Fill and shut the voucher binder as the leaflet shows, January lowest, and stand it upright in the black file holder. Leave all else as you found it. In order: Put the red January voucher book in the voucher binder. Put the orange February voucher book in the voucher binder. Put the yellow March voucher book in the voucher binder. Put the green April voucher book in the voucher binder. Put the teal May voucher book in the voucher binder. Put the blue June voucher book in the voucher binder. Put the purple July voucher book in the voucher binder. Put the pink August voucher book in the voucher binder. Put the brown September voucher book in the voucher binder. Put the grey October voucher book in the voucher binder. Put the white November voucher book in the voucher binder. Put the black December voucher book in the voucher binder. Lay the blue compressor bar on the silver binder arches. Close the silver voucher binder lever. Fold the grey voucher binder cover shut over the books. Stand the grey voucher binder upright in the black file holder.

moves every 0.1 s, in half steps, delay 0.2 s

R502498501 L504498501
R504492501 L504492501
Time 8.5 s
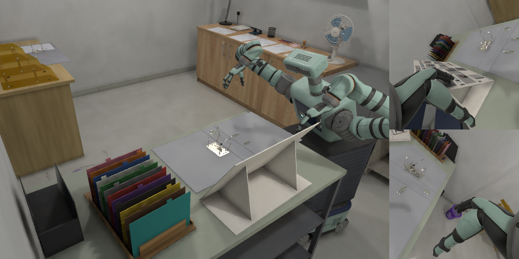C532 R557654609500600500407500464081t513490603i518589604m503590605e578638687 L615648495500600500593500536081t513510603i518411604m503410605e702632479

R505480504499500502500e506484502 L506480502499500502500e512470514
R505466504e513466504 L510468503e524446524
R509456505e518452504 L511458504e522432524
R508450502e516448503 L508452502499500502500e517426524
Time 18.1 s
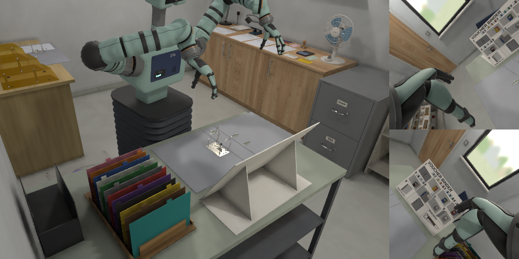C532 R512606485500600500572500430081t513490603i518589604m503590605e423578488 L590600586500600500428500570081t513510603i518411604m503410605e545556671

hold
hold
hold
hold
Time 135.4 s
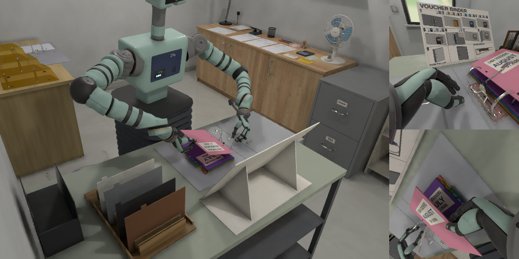C532 R505677509581514557488599492000t512534604i516544604m504544604e410607483 L554691541443571458440500580013t513474605i518448605m504447605e569653652

R497514503497500503500
R499520502494500506500
R501514503
hold
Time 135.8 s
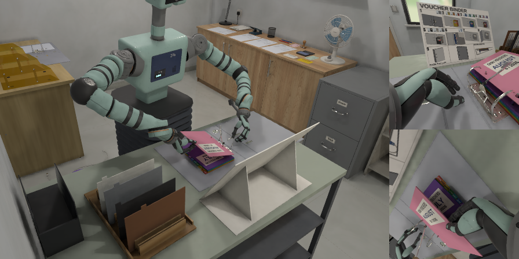C532 R505679509581515557487599491000t512534604i516544604m504544604e411608482 L554691541443571458440500580013t513474605i518448605m504447605e569653652

hold
hold
R499502502492500512500t500508497i500495498m500498499
R499508502484500524500t500501500i500499500m500499500
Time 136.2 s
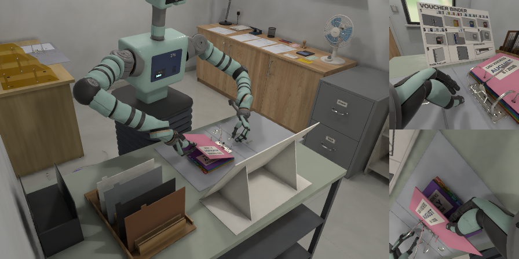C532 R506681509580518557486598489000t512534604i516544604m504544604e413608482 L554691541443571458440500580013t513474605i518448605m504447605e569653652

R499512502480496529500t500499500i500501500m500501500
R500514500478490531500t500498500i500502500m500502500
R503510499479480527500t500498500i500502500m500503500
R501506498483472522500t500497500i500503500m500503500
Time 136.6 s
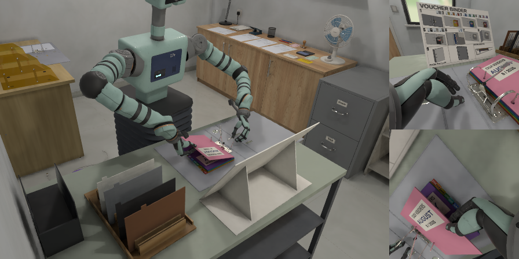C532 R505684509576535555472594480000t512532604i516544605m504545605e421600482 L554691541443571458440500580013t513474605i518448605m504447605e569653652

R492504493490474512500t500495500i500506500m500505500
R481498486495478503500i501507500m500505500
R479486479495478503500t501497500i501505500
R483472476489476507500i501502500
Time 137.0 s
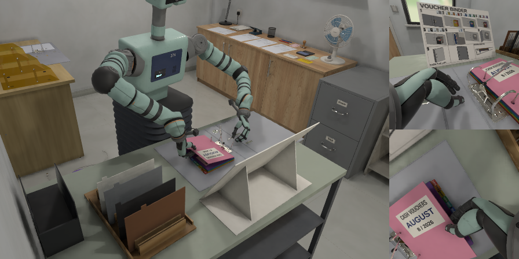C532 R504687508559552562464585463006t512529604i516548605m504548605e429597482 L554691541443571458440500580013t513474605i518448605m504447605e569653652

R491456474480472510500
R498444472475470513500
R501438471472472514500
R501436471470472514500
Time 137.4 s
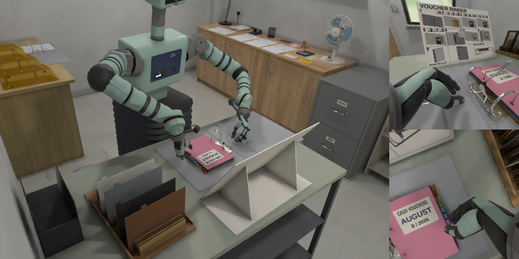C532 R501682502544560567468580449013t513526604i517553605m504552605e427594483 L554691541443571458440500580013t513474605i518448605m504447605e569653652

R499436464470470514500e520456515
R494436454470470514500e512460514
R486440439474470510500e494470511
R483442423477470505500
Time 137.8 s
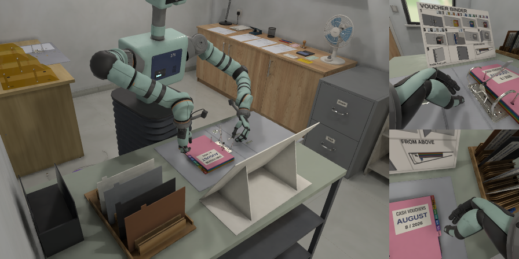C532 R500669494523577559475563427013t513526604i517553605m504552605e430584486 L554691541443571458440500580013t513474605i518448605m504447605e569653652

R479446416478472503500
R475450412479474502500
R474452412481476500500
R473452414481476500500
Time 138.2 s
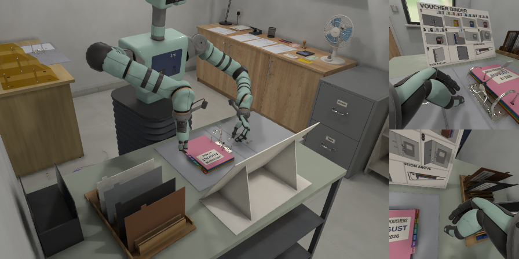C532 R496657477506588547490547412013t513526604i517553605m504552605e426579488 L554691541443571458440500580013t513474605i518448605m504447605e569654652

R474454412479474500500
R474460410479472500500
R473474407480470498500
R472486405478468495500
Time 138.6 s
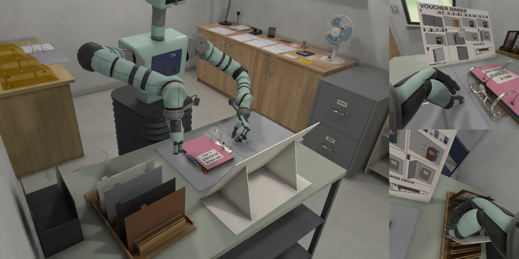C532 R490647457498594534508534406013t513526604i517553605m504552605e419580487 L554691541443571458440500580013t513474605i518448605m504447605e569654652

R470498404479464493500
R470506404480464491500e490528493
R470510404478464489500e497532489
R473512407478464489500e502540488
